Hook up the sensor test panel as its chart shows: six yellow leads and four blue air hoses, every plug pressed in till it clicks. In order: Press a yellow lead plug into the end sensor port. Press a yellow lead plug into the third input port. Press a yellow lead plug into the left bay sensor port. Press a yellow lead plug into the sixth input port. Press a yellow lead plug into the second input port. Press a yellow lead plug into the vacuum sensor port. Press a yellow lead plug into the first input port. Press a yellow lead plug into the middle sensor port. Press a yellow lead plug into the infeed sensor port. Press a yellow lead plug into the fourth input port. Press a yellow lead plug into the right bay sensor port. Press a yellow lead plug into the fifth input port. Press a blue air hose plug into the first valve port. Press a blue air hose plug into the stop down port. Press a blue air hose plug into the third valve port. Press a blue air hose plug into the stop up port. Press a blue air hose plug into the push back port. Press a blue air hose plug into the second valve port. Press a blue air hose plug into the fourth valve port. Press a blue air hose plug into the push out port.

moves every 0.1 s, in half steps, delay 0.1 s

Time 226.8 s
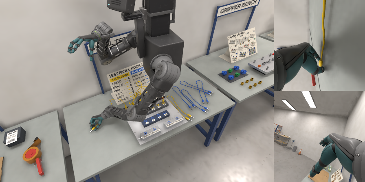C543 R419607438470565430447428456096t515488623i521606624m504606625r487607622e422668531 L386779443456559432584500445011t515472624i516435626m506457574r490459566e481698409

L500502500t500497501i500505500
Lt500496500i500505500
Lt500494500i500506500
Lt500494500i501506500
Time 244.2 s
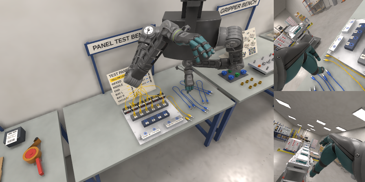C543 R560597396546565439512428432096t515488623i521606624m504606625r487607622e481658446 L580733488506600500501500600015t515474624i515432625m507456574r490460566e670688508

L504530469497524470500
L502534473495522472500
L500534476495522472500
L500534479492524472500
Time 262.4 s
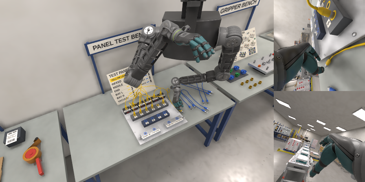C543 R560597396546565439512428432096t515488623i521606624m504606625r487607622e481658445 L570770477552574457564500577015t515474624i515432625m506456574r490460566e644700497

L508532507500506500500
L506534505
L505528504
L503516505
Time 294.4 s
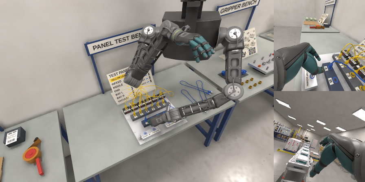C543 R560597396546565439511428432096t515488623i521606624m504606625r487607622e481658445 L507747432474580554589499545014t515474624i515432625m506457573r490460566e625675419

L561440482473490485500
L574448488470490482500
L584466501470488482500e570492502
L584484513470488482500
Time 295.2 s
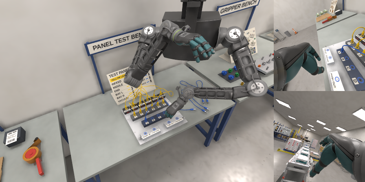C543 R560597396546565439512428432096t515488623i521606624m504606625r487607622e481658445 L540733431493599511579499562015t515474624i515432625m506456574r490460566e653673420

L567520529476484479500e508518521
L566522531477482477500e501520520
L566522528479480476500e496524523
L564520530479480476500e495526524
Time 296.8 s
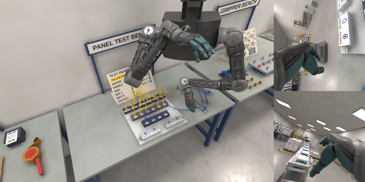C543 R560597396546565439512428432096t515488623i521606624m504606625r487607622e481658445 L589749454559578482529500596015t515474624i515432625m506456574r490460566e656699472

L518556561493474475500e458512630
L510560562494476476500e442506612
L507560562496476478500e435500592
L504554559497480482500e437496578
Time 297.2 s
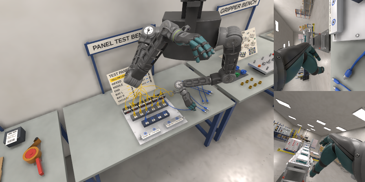C543 R560597396546565439512428432096t515488623i521606624m504606625r487607622e481658445 L593760466574567490513500599015t515474624i515432625m506456574r490460566e648700492

L502546552499486489500e448490569
L502534537501492493500e464488553
L503520518e481490531
L500508503e492496515
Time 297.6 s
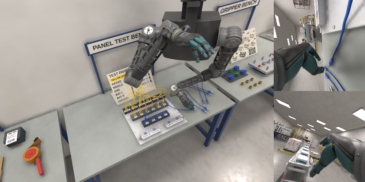C543 R560597396546565439512428432096t515488623i521606624m504606625r487607622e481658445 L594770477581558499501500600015t515474624i515432625m506456574r490460566e636698508

L498502499
hold
hold
hold
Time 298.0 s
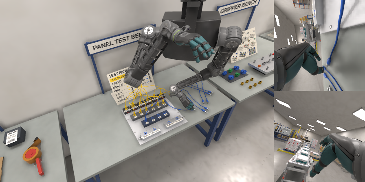C543 R560597396546565439512428432096t515488623i521606624m504606625r487607622e481658445 L594770478581559499501500600015t515474624i515432625m506456574r490460566e636698508

L500522500
L500542500
L500542500
L498532499
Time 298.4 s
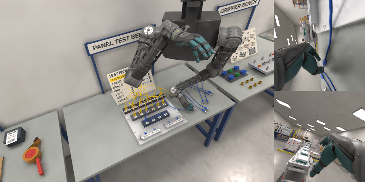C543 R560597396546565439512428432096t515488623i521606624m504606625r487607622e481658445 L594777478581558499501500600015t515474624i515432625m506456574r490460566e632699507

L500518500
hold
hold
L500500500t501495499i501505499m500500499r500500499
Lt501493499i501507499m500500497r500500497
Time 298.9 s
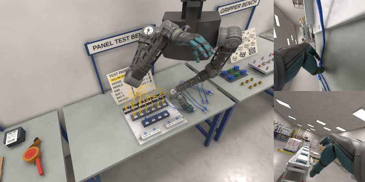C543 R560597396546565439512428432096t515488623i521606624m504606625r487607622e481658445 L594779478581559499501500600015t515474624i515432625m506456574r490460566e631699507

hold
Li500505499m500500497r500500497
Lt500497500i500504499m500500497r500500497
Lm500500497
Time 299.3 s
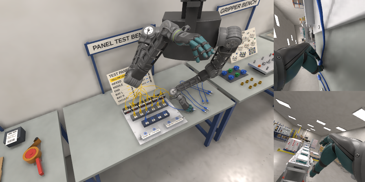C543 R560597396546565439512428432096t515488623i521606624m504606625r487607622e481658445 L594779477581559499501500600004t515467623i516439624m506456570r490460562e631699507

Lt500497500i500503500m500500497r500500497
Lt500497499m500500497
Lt501496499i501504499m500500497r500499498
Lt501495499i501505499m500500497r500499498
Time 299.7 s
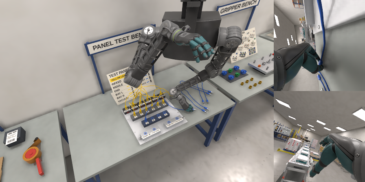C543 R560597396546565439512428432096t515488623i521606624m504606625r487607622e481658445 L594779477581559499501500600003t515466623i516440624m507456567r490459559e631699507

Lm500499498
Lr500499499
Lt501494498i501506498m500499499
Lr500499499
Lt501493498i501507498m500500499
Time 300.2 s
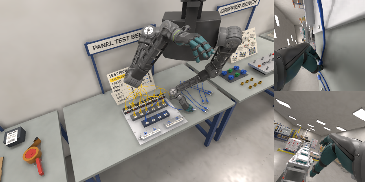C543 R560597396546565439512428432096t515488623i521606624m504606625r487607622e481658445 L594779477581559499501500600003t515466623i516440625m507455564r490458557e631699507

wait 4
Lt500495499i500505499
hold
hold
Lt501494499i501506498
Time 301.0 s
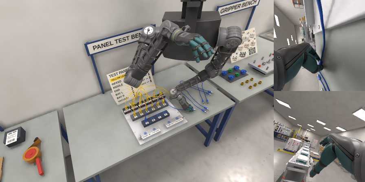C543 R560597396546565439512428432096t515488623i521606624m504606625r487607622e481658445 L594779477581559499501500600003t515466624i516440625m507455563r490457556e631699507

L500490500t502490498i502510497
L499470502t502489497i502511496
L491448495500502506500i502512496
L478430486501504514500t501489496e534490519
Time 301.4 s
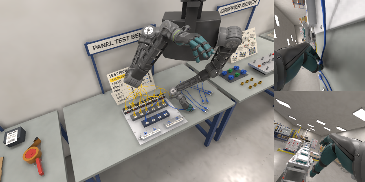C543 R560597396546565439512428432096t515488623i521606624m504606625r487607622e481658445 L594775478581559499502500600002t516465624i516441625m507455563r490457556e635698508

L464422477500508521500e533486526
L456424475500510527500t501486495i502514495
L453428469501512533500t501483494i502517494
L451436465502512534500t502480493i503520492
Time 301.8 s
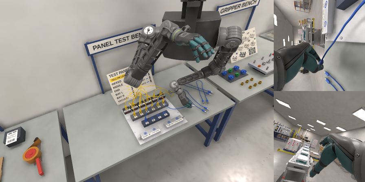C543 R560597396546565439512428432096t515488623i521606624m504606625r487607622e481658445 L587761473571570496506499600002t516465624i516441625m507455563r490457556e640696512

L450446467504510535500t502478492i504522491
L444454467504510535500t502480493i504520492r500499499
L445462465505510534500t501488496i502512496m500500499e508510473
L447470464505510534500t501490497e506512466
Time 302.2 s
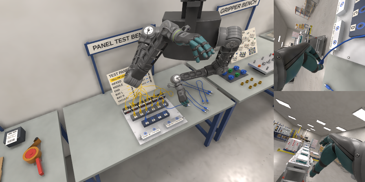C543 R560597396546565439511428432096t515488623i521606624m504606625r487607622e481658445 L575749466550587493514500599001t515464624i518441625m507455563r490457556e644696510

L447476464507510535500e505508473
L445482465507508535500i501512496e503506479
L445488465507508535500t502487495i502513495m500500501
L448492462507508535500t502488496i502511496
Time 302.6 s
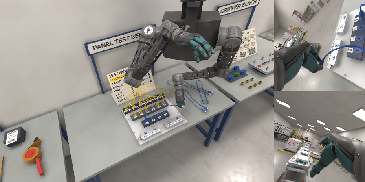C543 R560597396546565439511428432096t515488623i521606624m504606625r487607622e481658445 L562744458526596495521500598002t515465624i516441625m507455562r490456555e645698504

L448496462509508535500t502486495i502514495
L445500463509506535500t502483494i503517494
L442502463511506536500t503480493i504519492
L444502461511506536500t503478491i504522490
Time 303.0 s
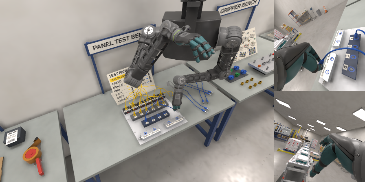C543 R560597396546565439511428432096t515488623i521606624m504606625r487607622e481658445 L549743451500600500527500596002t515465624i516441625m507455563r490456555e644700499

L443502458509504535500t503475490i503524489
L440500459509504535500t504474489i502525488
L438502459511504536500e486508458
L435502456511504536500t507474489i503525488
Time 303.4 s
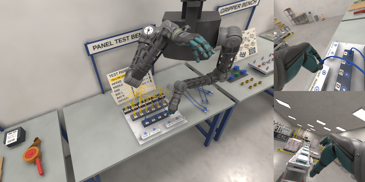C543 R560597396546565439511428432096t515488623i521606624m504606625r487607622e481658445 L535743442475596508531500595001t513464624i518442625m507455563r490456555e641701493

L430512452511504536500
L426524451512504535500
L435540456511502530500
L448556465509500524500
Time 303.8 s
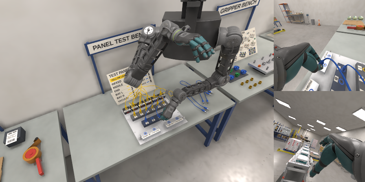C543 R560597396546565439511428432096t515488623i521606624m504606625r487607622e481658445 L519746433452586517534500594001t514465624i516442625m507455563r490456555e636703483

L467562480505500515500
L482558487
L491544492
L494524498
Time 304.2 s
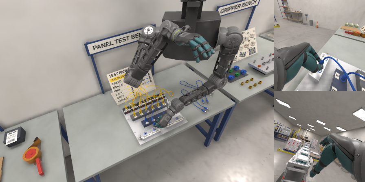C543 R560597396546565439512428432096t515488623i521606624m504606625r487607622e481658445 L511757427441578521534500594001t515465624i516442625m507455563r490456555e629703478

Lt505477490i504521491
L500502500t503485494i502513495m500500499
Lt503488496i502510497
hold
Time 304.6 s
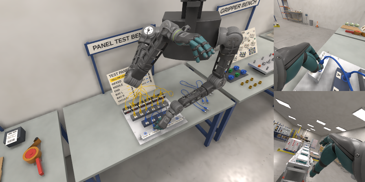C543 R560597396546565439512428432096t515488623i521606624m504606625r487607622e481658445 L510760427441578521534500594002t516465624i516442625m507455563r490456555e627703478

Lt502488496
Li501512496
L503500500503500505500t502486496i502514495
L504502498508500515500m500500501
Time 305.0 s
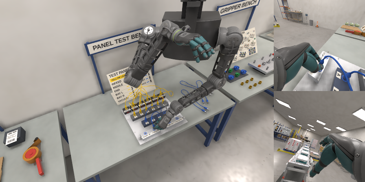C543 R560597396546565439512428432096t515488623i521606624m504606625r487607622e481658445 L510760427442578521534500594002t516465624i516441625m507455562r490456555e627703478

L505502497508500521500
L504502498508500521500t502486495
L503502503508500521500
L504502501508500521500
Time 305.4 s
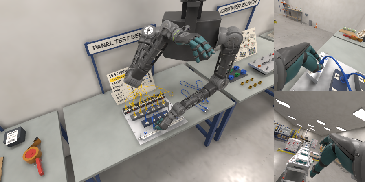C543 R560597396546565439512428432096t515488623i521606624m504606625r487607622e481658445 L511760427432569525534499594002t516465624i516441625m507455563r490456555e631703475

L503502500505500515500
L501502498
L499502502502500501500
hold
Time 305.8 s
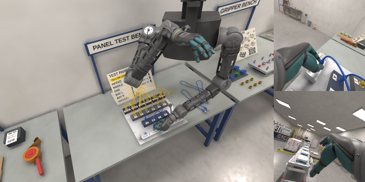C543 R560597396546565439512428432096t515488623i521606624m504606625r487607622e481658445 L511760427425560528534499594002t516465624i516441625m507455563r490456555e633703471

hold
hold
L501502498
L503504497
L503506497
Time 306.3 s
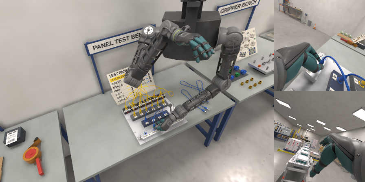C543 R560597396546565439512428432096t515488623i521606624m504606625r487607622e481658445 L511761427425560528534499594002t516465624i516441625m507455563r490456555e633703471

L501508498
L500512500
L499514502
Lt501485495i502516494
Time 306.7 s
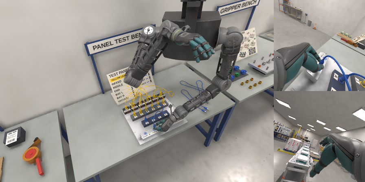C543 R560597396546565439512428432096t515488623i521606624m504606625r487607622e481658445 L511762426425560528534499594002t517465624i517441625m507455563r490456555e633703471

Lt500482493i502519492
L502504501t501479491i503522490
Lt502476490i505525489
Lt503470486i505530484
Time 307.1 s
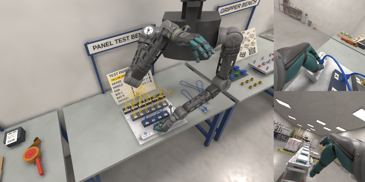C543 R560597396546565439512428432096t515488623i521606624m504606625r487607622e481658445 L511763426425560528534499594001t517464624i520441625m507455563r490456555e633703470

L499500502498500499500t503468484i503532482
L499502504494500498500
L500504506491500498500t503471486i506529485
L503506505490500499500t502476490i505525489m500500499
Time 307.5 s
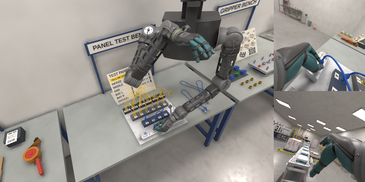C543 R560597396546565439512428432096t515488623i521606624m504606625r487607622e481658445 L511763427425561527534500594001t517464624i516441625m507455563r490456555e632703472

L506508508492500501500t503473488i506528486
L509512508493500502500t503469485i506531483
L509518508490500502500t503468484i507533482
L513526509490500502500
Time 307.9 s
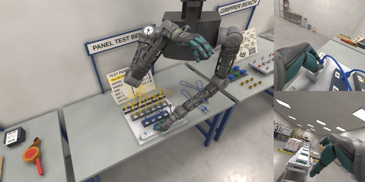C543 R560597396546565439512428432096t515488623i521606624m504606625r487607622e481658445 L511764427425562522534507594001t517464624i516441625m507455562r490456555e632703475

L512530511494500500500
L513534509m500500501
L512532511
hold
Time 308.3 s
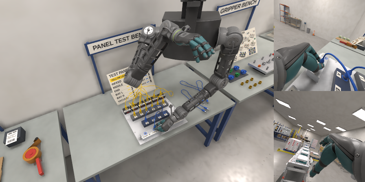C543 R560597396546565439512428432096t515488623i521606624m504606625r487607622e481658445 L512765427423560519533513593000t521463623i516441625m507455562r490456555e631703477

L505518507508502491500
L499510504514502491500
L499506504512500492500
L500506506
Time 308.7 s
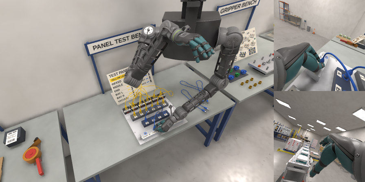C543 R560597396546565439512428432096t515488623i521606624m504606625r487607622e481658445 L512766427424562522534509594000t522463623i516441625m507455563r490456555e631703475

hold
hold
L502500501500500500500
hold
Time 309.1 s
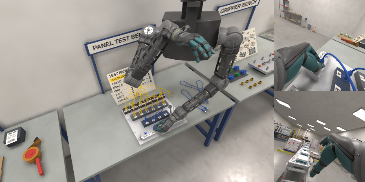C543 R560597396546565439512428432096t515488623i521606624m504606625r487607622e481658445 L511766427425562523534506594000t521463623i516441625m507455563r490456555e631703475

Lt500469484i507532483
hold
L500502503t500480492i504521491
L499504504t500497499i501504499
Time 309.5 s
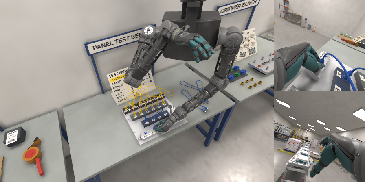C543 R560597396546565439512428432096t515488623i521606624m504606625r487607622e481658445 L512766427425562522533506594000t521463623i516441625m507455563r490456555e631703475

L499506504t500502500i500499500
L499504504501502498500t499504500i498497500
L500504503t498508500i499494500m500501502r500501502
Lt496509501i499493500m500499504r500502506
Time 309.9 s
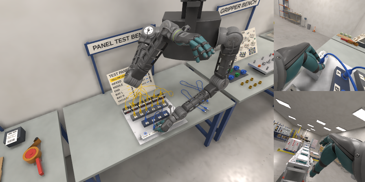C543 R560597396546565439512428432096t515488623i521606624m504606625r487607622e481658445 L511767428426563523534506594007t521468623i515436625m507455563r490457556e631703474

Lt496506501i500495500m500501504r500503506
Lt496502501i500499500m500503505r500502507
L505494497m499502505r500501505
L522480493t498500500
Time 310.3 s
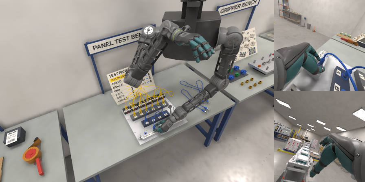C543 R560597396546565439512428432096t515488623i521606624m504606625r487607622e481658445 L512767428426563523534506594014t517474625i515432625m507458569r490460563e631703474

L540464490500500497500m500500502r500500502
L553444491497502492500m500500502
L558426497495504485500m500500502
L556416506491506476500
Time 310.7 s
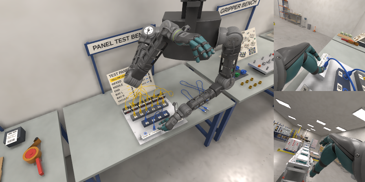C543 R560597396546565439512428432096t515488623i521606624m504606625r487607622e481658445 L522755426430568523536506593014t515474625i515432626m506458572r490460566e645702475

L552418519489506470500m500499501
L553432530488506465500m500499501e546490511
L559452536485508466500m500499501e544488507
L565474535485508466500m500499501
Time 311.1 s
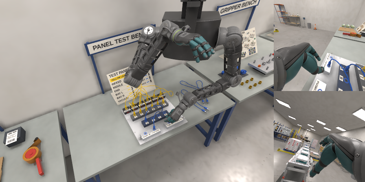C543 R560597396546565439512428432096t515488623i521606624m504606625r487607622e481658445 L534742430447582519540505591014t515474624i515432625m506457573r490460566e653700477

L565490535485508466500
L563502537485510466500
L562508535484510467500
L559512536484508467500
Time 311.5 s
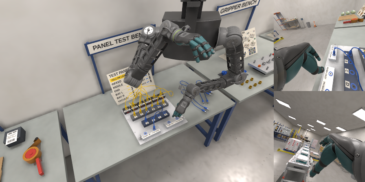C543 R560597396546565439512428432096t515488623i521606624m504606625r487607622e481658445 L550740439473596510548504588014t515474624i515432625m506456574r490460566e664696481

L556514536484508467500
L556512533482508469500
L559512533482508469500
L558516534482508469500e524486513
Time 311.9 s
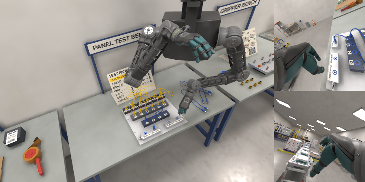C543 R560597396546565439512428432096t515488623i521606624m504606625r487607622e481658445 L562743445493600500553504585014t515474624i515432625m506456574r490460566e668694484

L555518535482508469500e522488511
L555514535479508469500
L558512537479508469500
L559514538479508469500
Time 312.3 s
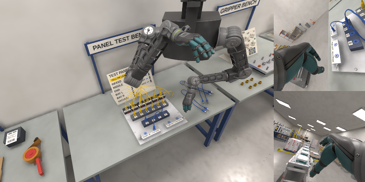C543 R560597396546565439512428432096t515488623i521606624m504606625r487607622e481658445 L575746452516598485559503581014t515474624i515432625m506456574r490460566e673691488

L561518537478508470500
L562520538478510470500
L562522538478510470500
L563526537477508472500
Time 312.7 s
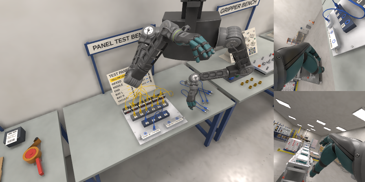C543 R560597396546565439512428432096t515488623i521606624m504606625r487607622e481658445 L591750460537586466566501575014t515474624i515432625m506456574r490460566e679687493

L565532538477508472500
L567542542477508472500e508490509
L565550541477508475500e501496508
L563558537479508476500e496502510
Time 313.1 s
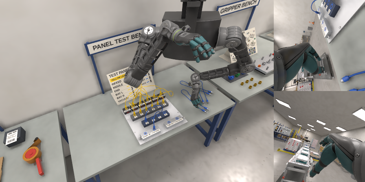C543 R560597396546565439512428432096t515488623i521606624m504606625r487607622e481658445 L604756467549572451570501572014t515474624i515432625m506456574r490460566e681685495

L559562530483506480500
L547554522488504487500
L531542514492502493500
L516524506
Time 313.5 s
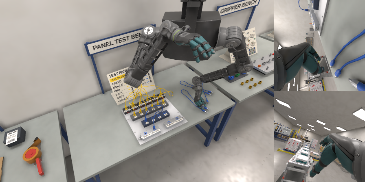C543 R560597396546565439512428432096t515488623i521606624m504606625r487607622e481658445 L616768473555559441573500568014t515474624i515432625m506456574r490460566e679685497

L504510501
hold
hold
L500500500
hold
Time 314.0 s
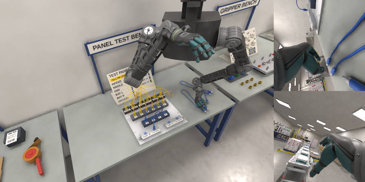C543 R560597396546565439512428432096t515488623i521606624m504606625r487607622e481658445 L617770473555559441573500569014t515474624i515432625m506456574r490460566e678686498

L500508500
L497528500500502500500
L496542499500504500500
L497540497
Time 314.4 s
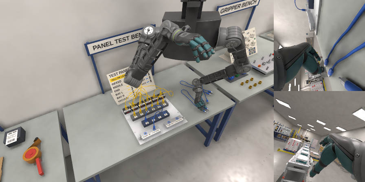C543 R560597396546565439512428432096t515488623i521606624m504606625r487607622e481658445 L617774473555559440573500568014t515474624i515432625m506456574r490460566e677687498

L500528497
L500514497
hold
hold
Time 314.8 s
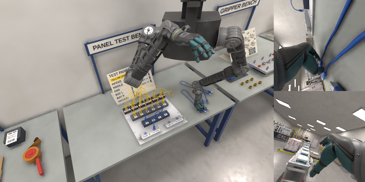C543 R560597396546565439512428432096t515488623i521606624m504606625r487607622e481658445 L616779472554558440574500567014t514474624i515432625m506456574r490460566e674689498

hold
Lt501495500i500505500
hold
Lt500495500i500506500
Lt500495500i500506500
